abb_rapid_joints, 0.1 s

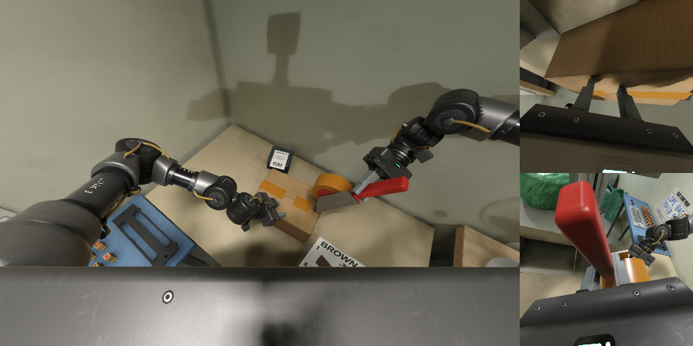R joints 88 62 -97 110 -71 56 -23, 338 -275 364, -57 66 -49, 43 75 51, 22. L joints 66 14 -115 113 -16 -46 87, 380 -76 150, 29 -62 -73, 91 42 0, 40. Torso joints 901. Base. Head 0 56. Camera 120 0 785, 56 0 -83, 0 -100 0
T_ROB_R: MoveAbsJ [88.0,62.0,-96.9,110.2,-70.6,55.8,-22.6], vmax, fine, tool0;
T_ROB_R: g_MoveTo 21.8;
T_ROB_L: MoveAbsJ [65.5,14.1,-114.7,113.4,-15.8,-46.1,86.6], vmax, fine, tool0;
T_ROB_L: g_MoveTo 40.1;
Set_torso [901.2];
Set_base [0.0,0.0,0.0];
Set_head [0.1,56.0];

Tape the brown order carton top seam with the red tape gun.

T_ROB_R: MoveAbsJ [87.0,53.8,-93.6,107.2,-68.2,54.9,-13.1], vmax, fine, tool0;
T_ROB_R: g_MoveTo 0.3;
T_ROB_L: MoveAbsJ [65.3,13.7,-114.9,112.3,-16.6,-45.6,87.0], vmax, fine, tool0;
Set_base [-0.1,0.0,0.0];
Set_head [0.2,56.0];
